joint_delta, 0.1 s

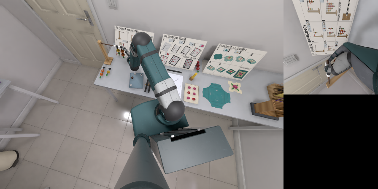R joints -13 65 98 -64 155, 738 160 245, 80 45 40, 53 -23 -82, 10, tips 15 28 124, 16 63 125, 6 43 68. Torso joints 750. Base. Camera -5 161 915, 35 -8 -93, -22 -97 0

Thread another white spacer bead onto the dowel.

R512493524485497514t500491500i500511500m500500504 B500500500
